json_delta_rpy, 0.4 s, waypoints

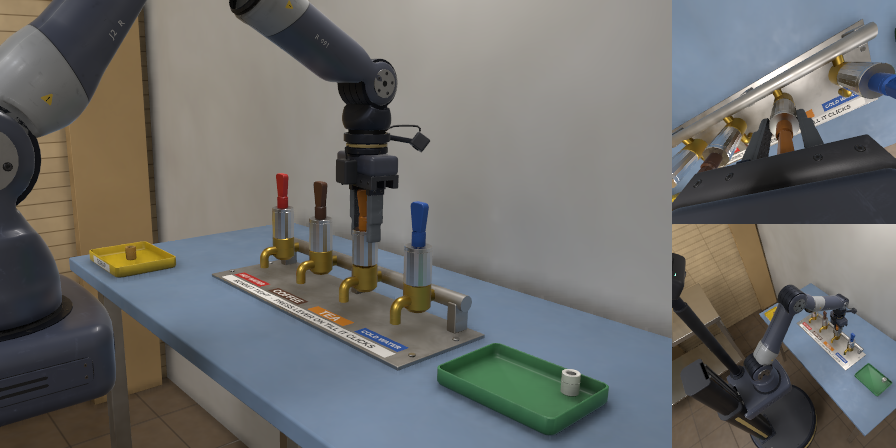R 587 4 129, -1 -1 -100, -19 -98 1, 38. Base. Camera -41 -728 360, 60 77 -22, 79 -61 0

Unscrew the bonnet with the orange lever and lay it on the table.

{"arm": {"position": {"x": -0.3, "y": 0.2, "z": 0.2}, "rotation": {"roll": 0.0, "pitch": 0.0, "yaw": 0.1}, "grip": 0.48}}
